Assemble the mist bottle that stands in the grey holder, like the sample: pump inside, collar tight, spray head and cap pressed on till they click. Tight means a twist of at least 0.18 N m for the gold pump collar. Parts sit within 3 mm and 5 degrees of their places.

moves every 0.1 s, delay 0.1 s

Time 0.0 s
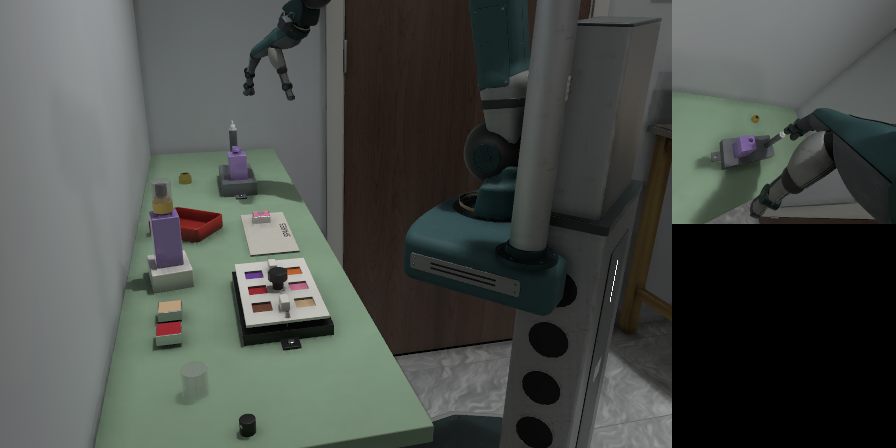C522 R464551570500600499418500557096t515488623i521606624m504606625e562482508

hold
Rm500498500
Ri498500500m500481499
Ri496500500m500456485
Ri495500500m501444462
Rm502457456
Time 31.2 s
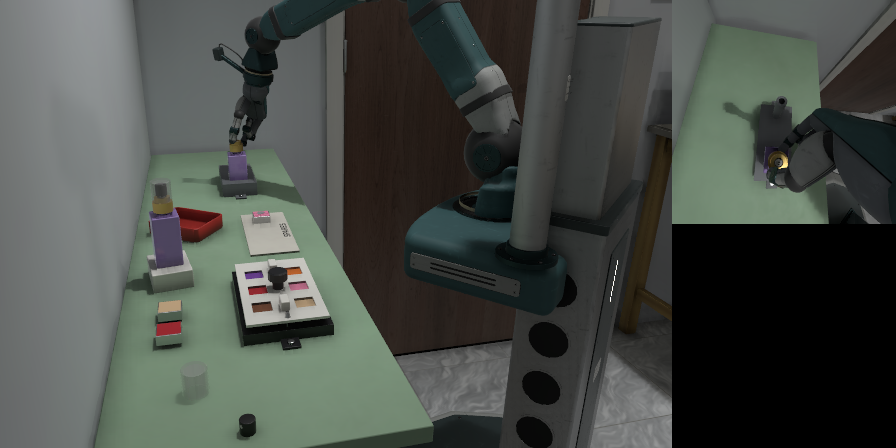C522 R445579573454578458525556579015t514525624i515566625m506543567e535493525

R503503499504508512500
hold
hold
R500501500
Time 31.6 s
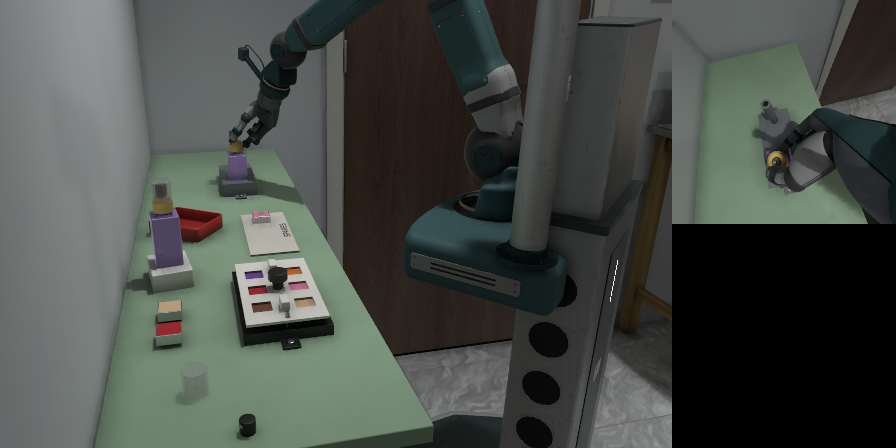C522 R446579573433569472527558577014t516526624i515566625m506543567e542488521

Rt500505500i500497500
R499501500501498500500t500501500i500499500
R499500500501497499500t500499500i500501500
R499498500501497499500t500497500i500503500
R499497500501497499500t500496500i500504500
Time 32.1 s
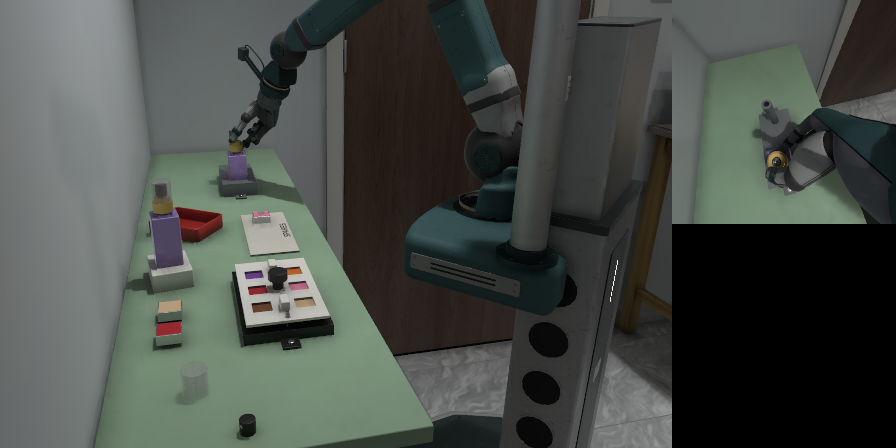C522 R446579573434569472526557578016t515525624i515567625m506543567e542488521

R499496500504490498500
R498497501508481495500i500503500m500500502
R495499501514466490500t500498500i500503500m500500504
R494501501519454487500m500500505
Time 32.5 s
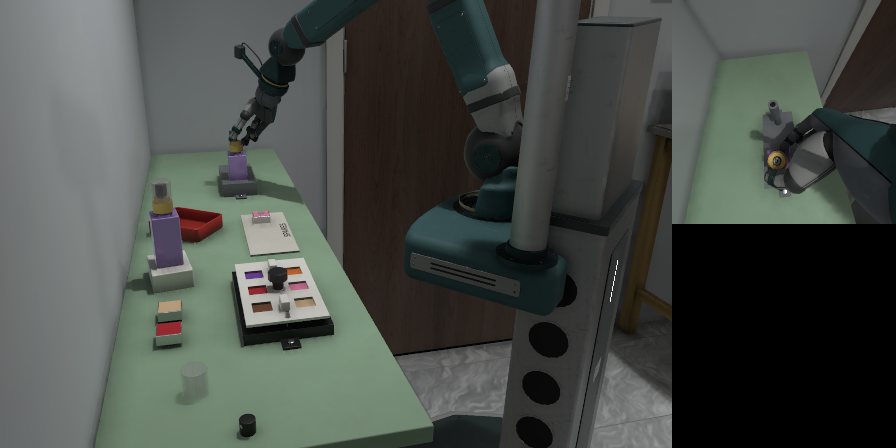C522 R446578573441574467516551585021t515521624i515571625m506543567e542488521

R493501500521448486500i500502500m500500505
R493501498520448486500
R493501496520447485500t500499500
R494501495519446485500m500500501
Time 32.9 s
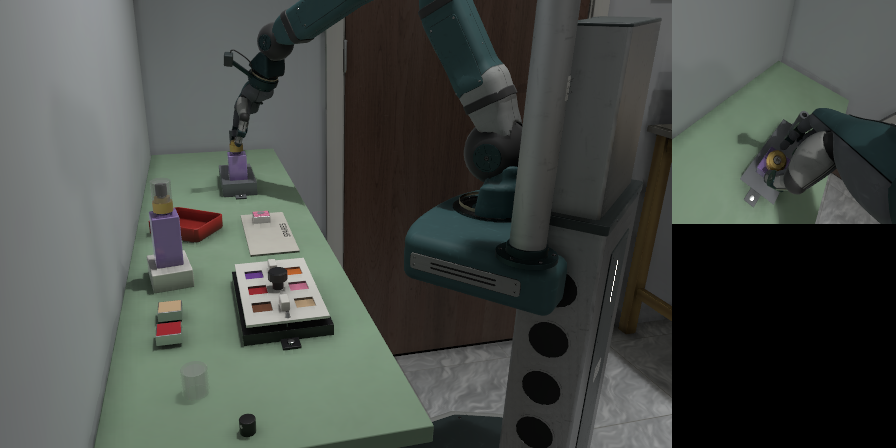C522 R445579573483592464461528588024t515520624i515574625m506543573e537491524

R495500495519446486500
R495499494519446487500
R497500493519446487500
R498499493518446488500
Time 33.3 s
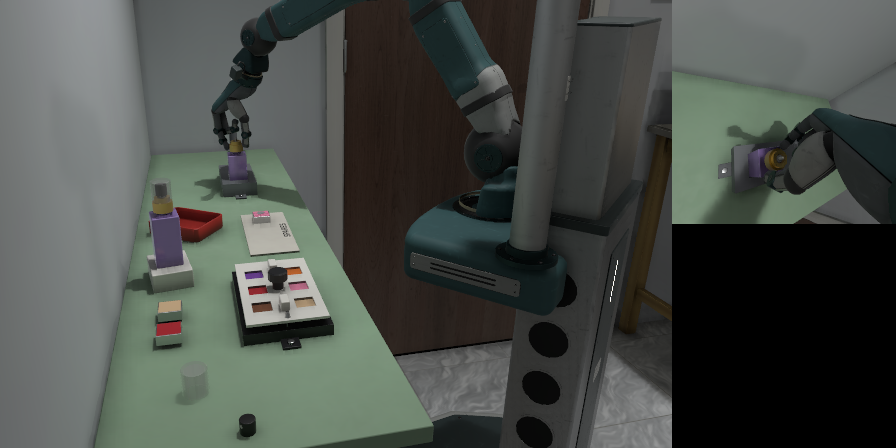C522 R444580573524597499409523535024t515520624i515574625m506543574e531494524

R499499492518446488500
R500498493519446489500
R502498493519445489500
R503498494518448490500
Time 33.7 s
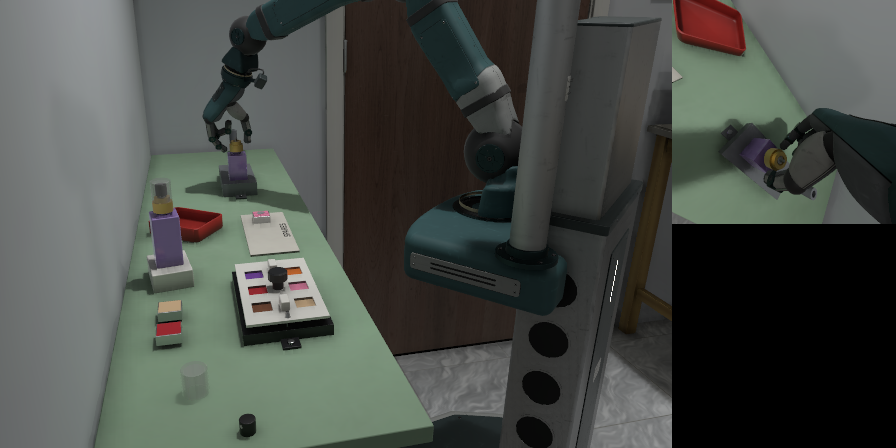C522 R444579572525589539409535478024t515520624i515574625m506543574e531494522

R503499496514459492500
R502499498510472494500
R502500499505485497500
R501500500
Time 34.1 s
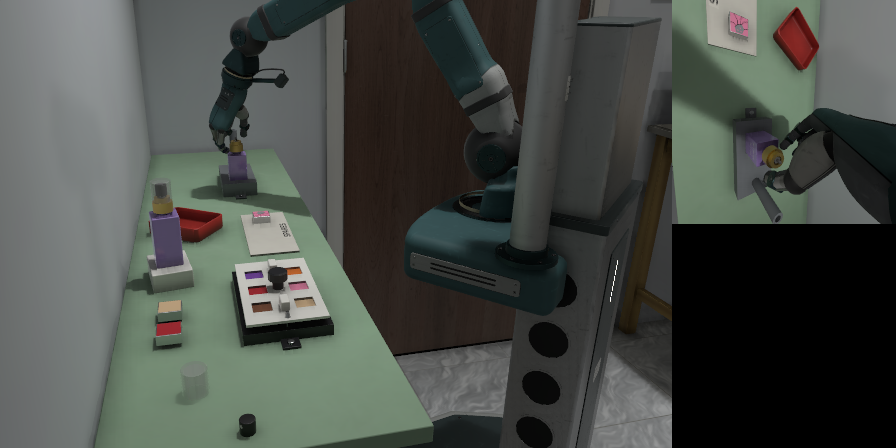C522 R444578571502576565440553441024t515520624i515574625m506543574e533492520

hold
hold
R501503501499502499500t500504500i500496500
R501505501498502499500
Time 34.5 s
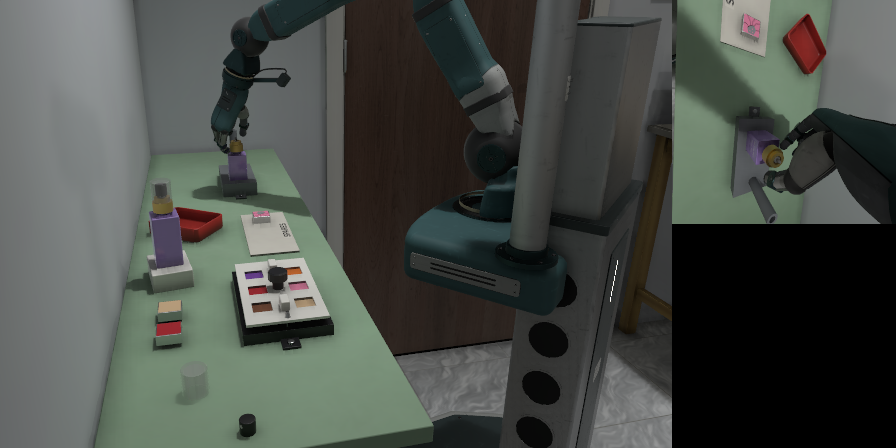C522 R444578571499574567443555439024t515520624i515574625m506543574e533492520

R500505501499502499500t500504500i500496500
R499502500499501499500t500503500i500499500
Rt500503500i500502500
R499501501499502498500
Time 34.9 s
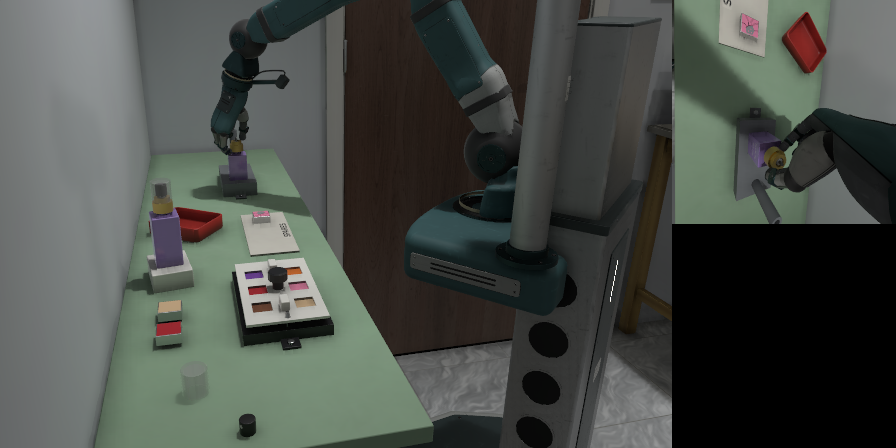C522 R444579571502576565442554439018t515524624i515570625m506543574e532493520

R498500501495508495500t500498500i500502500
R497500502490517491500t500502500i500497500
R494500505485532489500t500506499i500493499m500500497
R494500507484546489500t501510498i501491498
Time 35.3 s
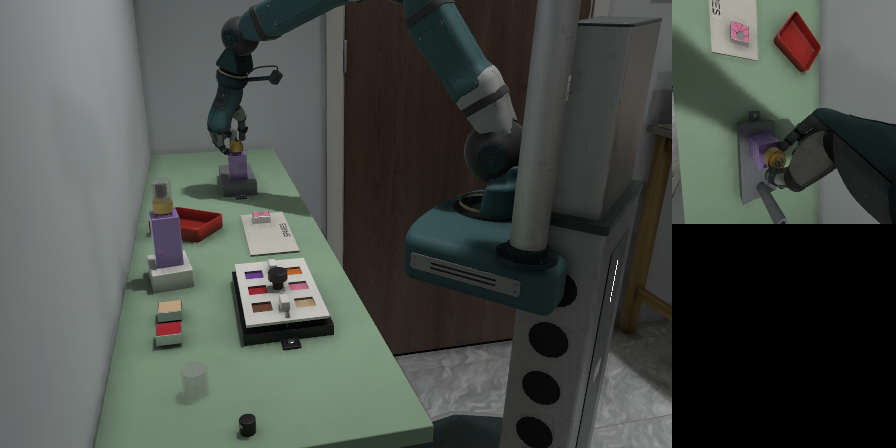C522 R444579571515580559439554442018t515524624i515570625m506543574e528496523

R494501508487555493500m500500497
R497501508490559496500t501509498i501492499m500500497
R499501508493560499500i501493499m500500497
R500501508495560500500t502509498m500500497
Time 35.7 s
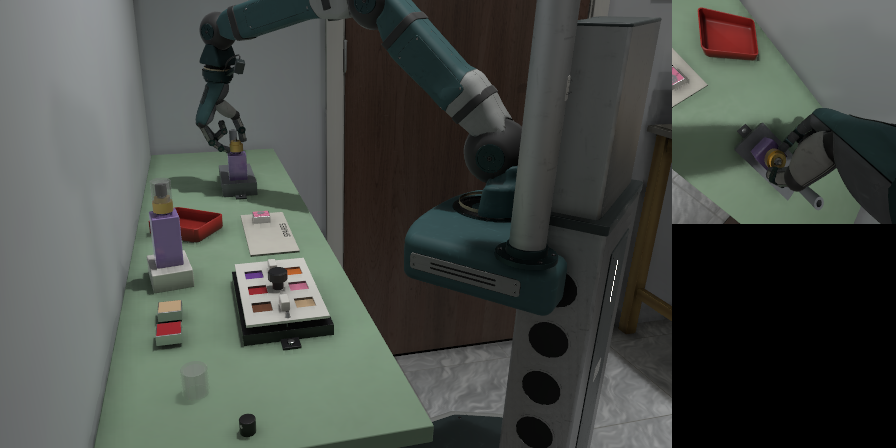C522 R443579572552584516417554486014t514526624i516567624m507543570e517506530

R503501508496559501500m500500497
R504501507497559502500
R506501506497559503500m500500497
R507501505497560504500
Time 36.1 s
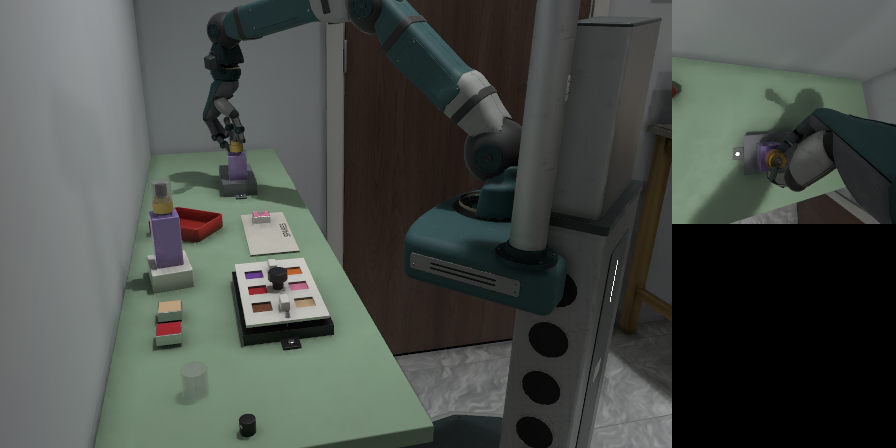C522 R443579573544584467433555550014t514526624i516566625m507543567e518507534

R508501503498560506500
R508501501498559508500t503509498m500501498
R509502499500556514500
R509502497501552520500
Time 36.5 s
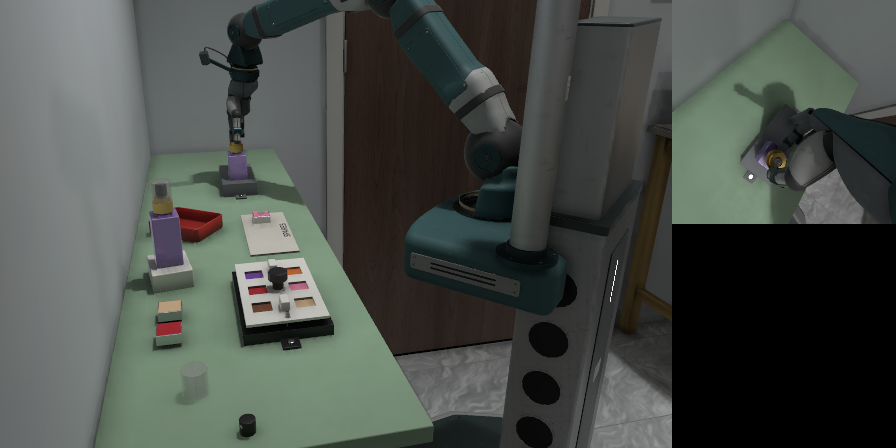C522 R445579574496584445488554583014t514526624i516566625m507543564e526500531

R508502497502539521500
R505502498503524518500
R502502499502510510500
R501501499501503504500
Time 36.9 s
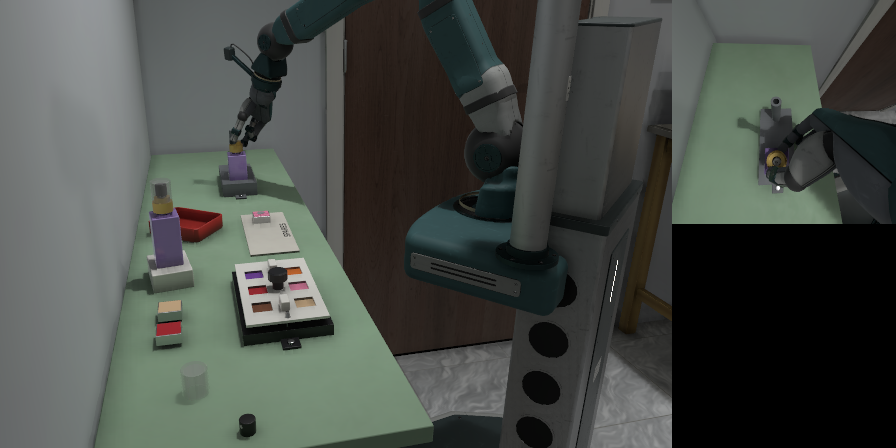C522 R445579573447576463521554581015t515526624i516566625m507544563e538490523

hold
hold
R499501500500498499500t502507499i500495499m500501500
R499500500501497499500t500502500i500498500m500501500
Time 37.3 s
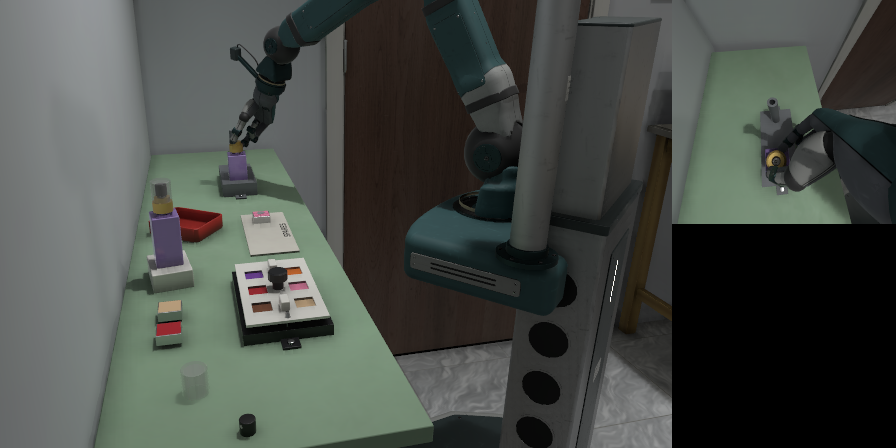C522 R446579573443574466522554581014t516526624i516566625m507544563e540489522

R499498500t500499500i500501500m500499500
R499497500501497499500t500497500i500503500m500499500
R498496501504490498500t500495500i500504500
R498497501508481497500t500496500
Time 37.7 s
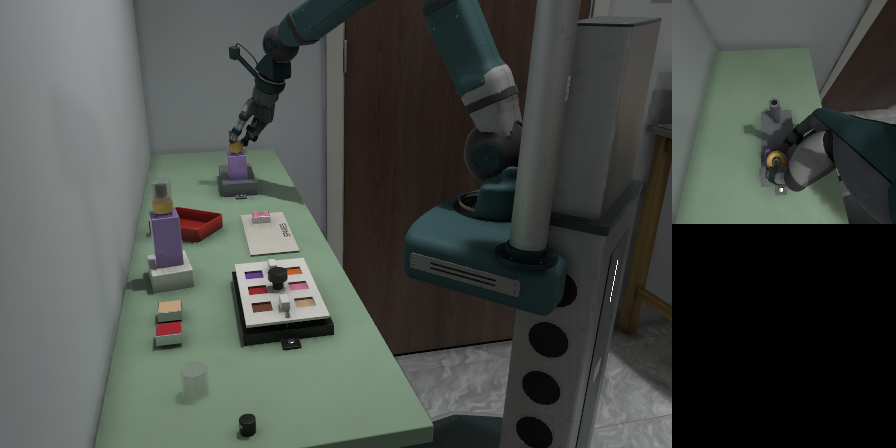C522 R445579573446576464519553583017t516524624i516568625m507544563e539490522

R497500500515468496500t500497500i500503500m500500502
R495502499521457496500t500498500i500503500m500500506
R495502497526453496500m500499507
R496501496530453498500i500502500m500499507
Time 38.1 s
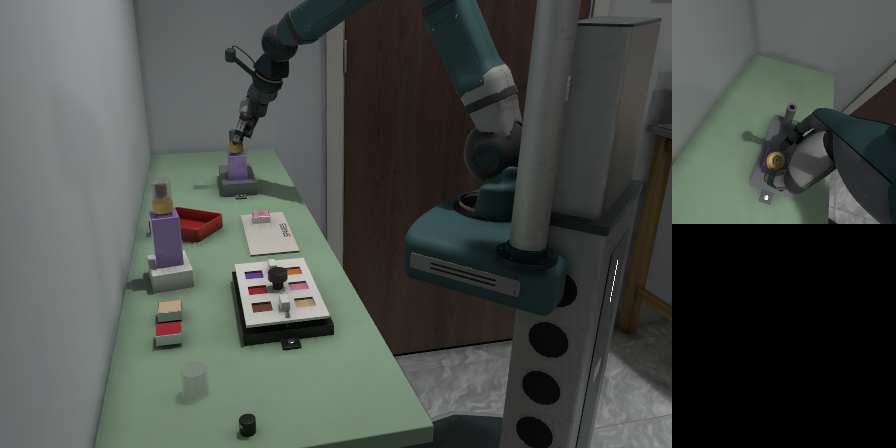C522 R445579573465585461484536592022t515521624i516572625m507544565e539490523

R498500495533454499500m500500505
R499500494535456498500i499501500m500501504
R499500493537458497500
R499500492538460496500
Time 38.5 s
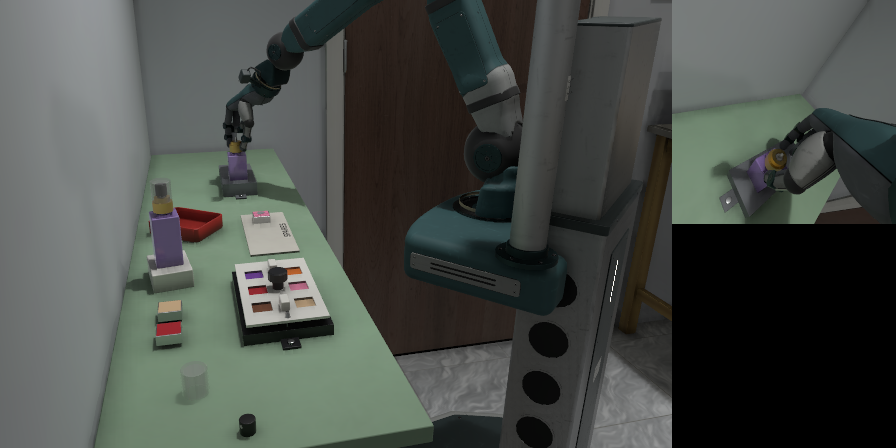C522 R445580573486598489428498570024t515520624i516574625m507543573e542488520

R500501493540462495500
R501502493541464493500
R501503493542465491500
R501504494541467488500
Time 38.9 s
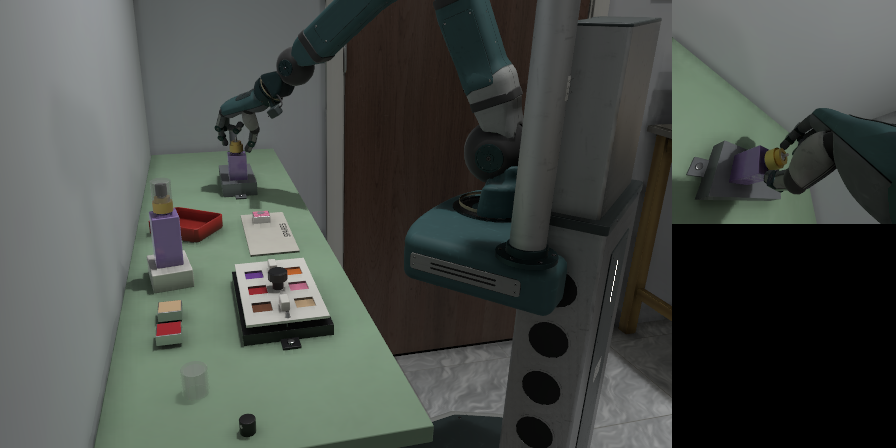C522 R445580572486592538403480514024t515520624i515574625m507544574e545486517

R501504495533475489500
R500503497522483491500
R500501499511492495500
hold
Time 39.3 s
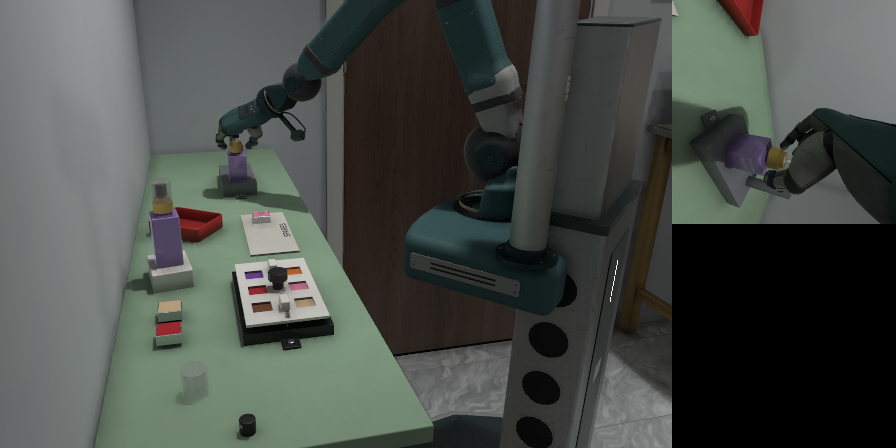C522 R445580571477568570404498471024t515520624i515574625m507544574e545486515

hold
R500500500498501500500t500505500i500495500
R500500500497501499500t500511500i500489500
R500500500498501499500i500489500
